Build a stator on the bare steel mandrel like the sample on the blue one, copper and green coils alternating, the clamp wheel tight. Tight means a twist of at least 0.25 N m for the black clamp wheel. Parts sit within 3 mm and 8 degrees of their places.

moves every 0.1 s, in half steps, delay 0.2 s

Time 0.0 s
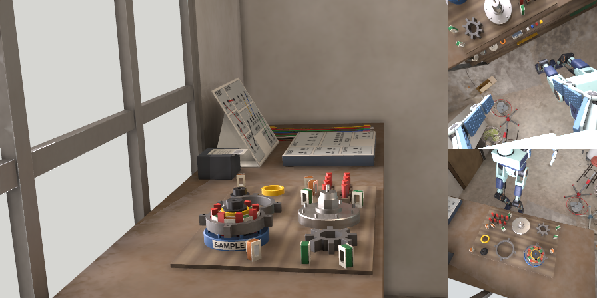C512 R635543590500600500542500591138e696447648

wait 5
Re494500506
hold
hold
hold
hold
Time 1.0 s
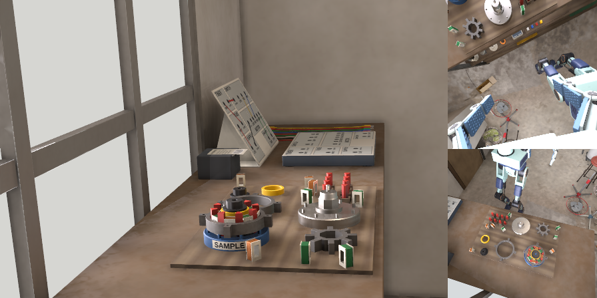C512 R635543591500600500542500591138e695447649

hold
hold
B504503503
B511509507
B519517513
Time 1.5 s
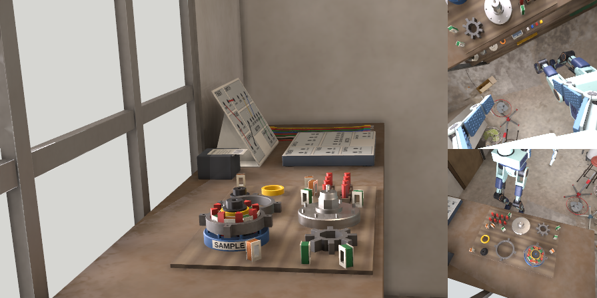C512 R635543590500600500542500591138e694447649

B526523518
B531528522
B535532524
B538534526
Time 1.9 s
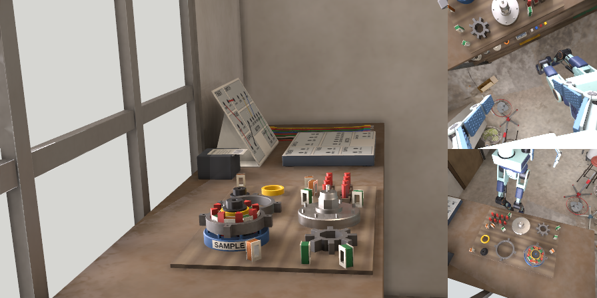C512 R626543584500600500537500593138e681447644

B538534526
B536533525
B532530523
B527524519
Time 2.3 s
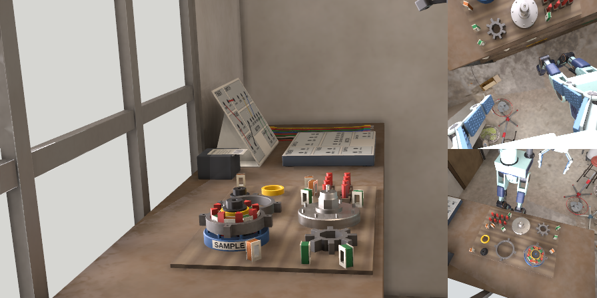C512 R613543572500600500531500595138e666447637

B521519515
B514512510
B506505504
hold
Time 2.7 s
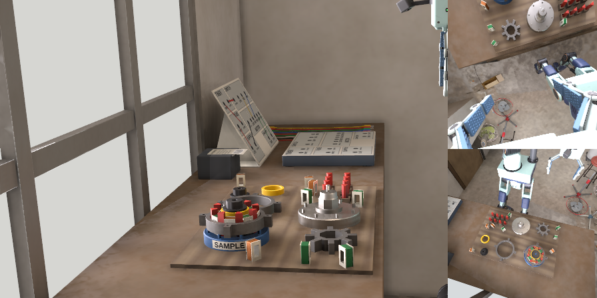C512 R602543561500600500525500597138e651447629

hold
hold
hold
hold
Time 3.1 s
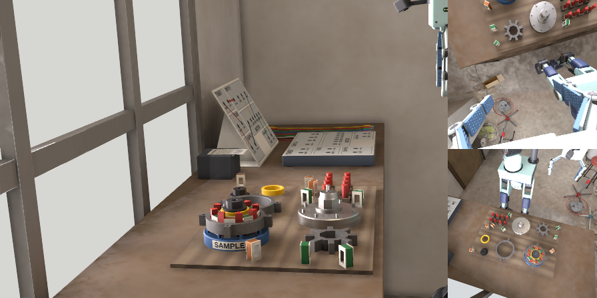C512 R601543559500600500525500597138e649447628

hold
R489508504
R473518508500498500500
R448534516500496500500
R424548524500496500485
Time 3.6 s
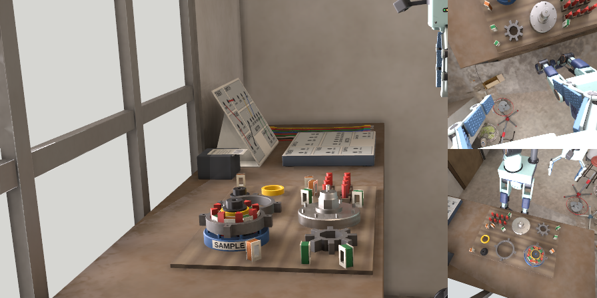C512 R600544560500600500525500597138e649447628

R400568529500494500500
R389584532500494500500
R380602537501494502500
R382610538499494503500
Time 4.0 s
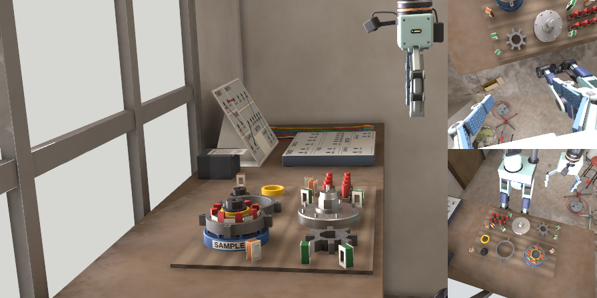C512 R585554564501600500521500598132e638449624

R392610536499494503500
R401608533499494503500
R425600523499494503500
R448588516
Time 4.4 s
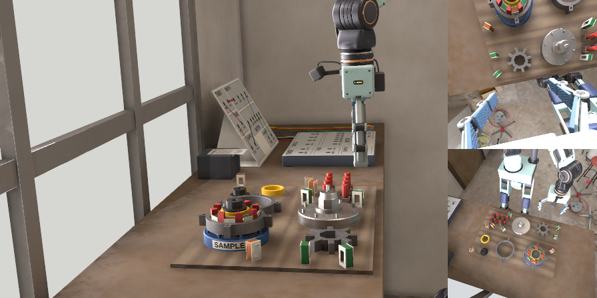C512 R557580573502600500516499599123e609463619

R473576508
R490564501
R499552498
R501540497
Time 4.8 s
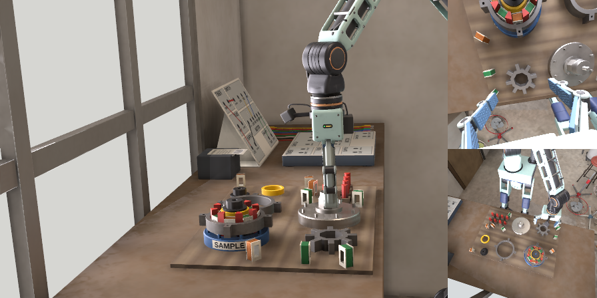C512 R547599577501600500514500599123e598472617

R500526500
R500516500
hold
hold
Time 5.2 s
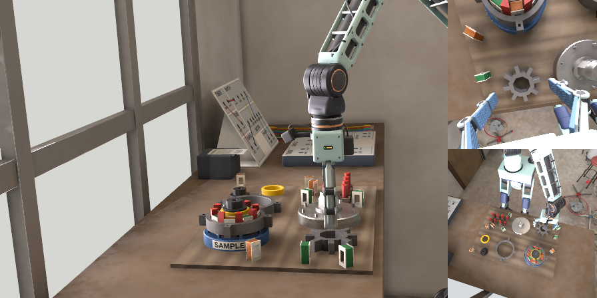C512 R547607576501600500514500599123e596475615

hold
R499514498
R497530497
R497542497
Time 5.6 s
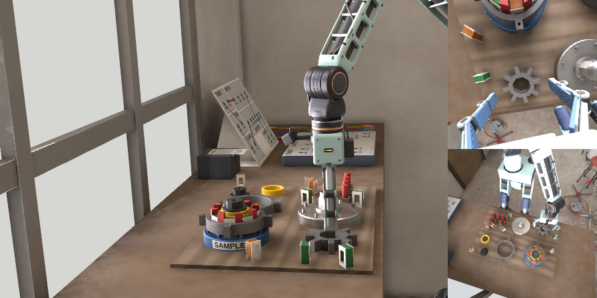C512 R547608576500600500514500599123e596475615

R499546498
R499538498
R500526500
R500510500
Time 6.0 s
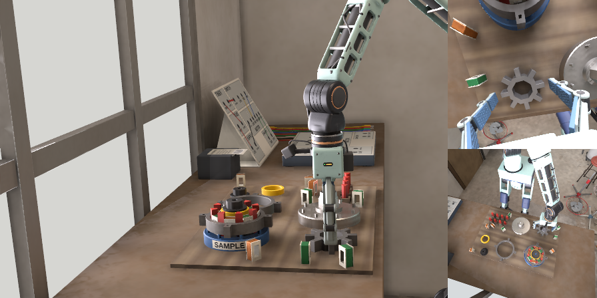C512 R547617576501600500514500599123e591481612

hold
hold
R500500500500500500472
hold
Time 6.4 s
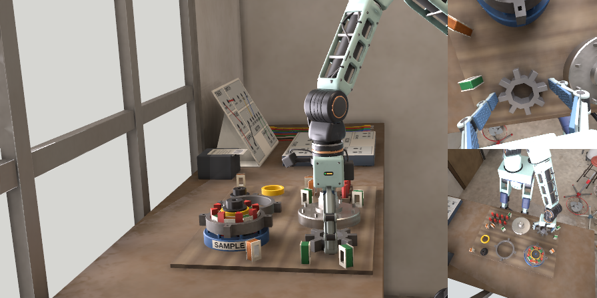C512 R547619576500600500514500599123e591482612

hold
hold
hold
hold
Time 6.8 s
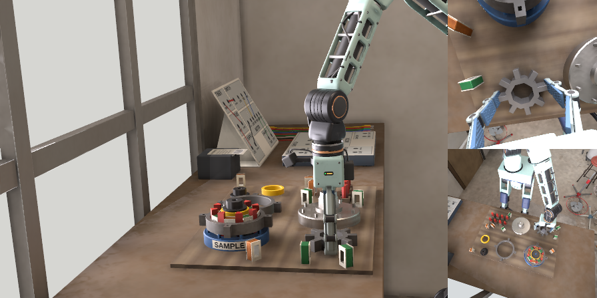C512 R547619576500600500514500599107e591482612

hold
hold
R500482506
R501458518
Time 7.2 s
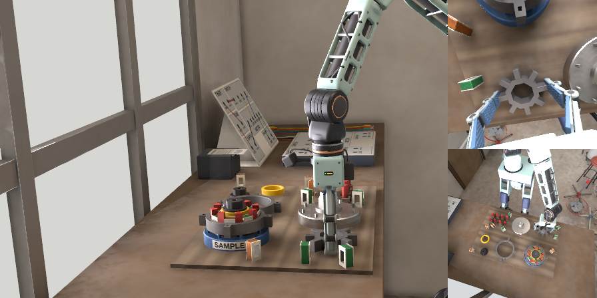C512 R547619576500600500514500599106e591482612

R504420547501504502500
R512390578500506500500
R514388607500508500500
R514408621500510500500
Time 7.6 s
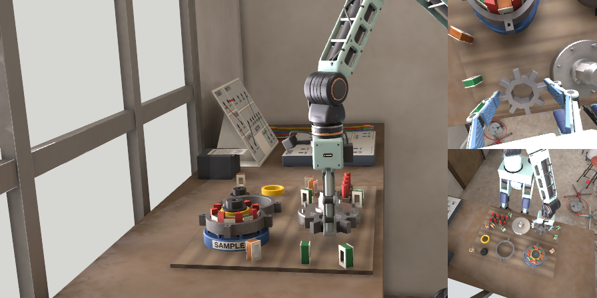C512 R548608583500600500516500599106e595476616

R515450623501510497500
R514486613501508497500
R511514582502506499500
R506524553502504499500e491506524
